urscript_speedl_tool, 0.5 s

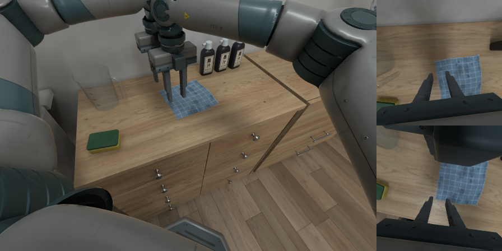R -42 360 433, 0 100 0, 88 0 48, 40. L -105 361 550, 0 100 0, 88 0 48, 40. Camera 455, 0 77 63, 100 0 0

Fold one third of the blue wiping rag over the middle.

speedl(in_tool([0.000, 0.007, 0.025, 0.00, 0.00, 0.00]), a=5) # right
rq_move(175) # right
speedl(in_tool([0.001, 0.005, 0.024, 0.00, 0.00, 0.00]), a=5) # left
rq_move(175) # left
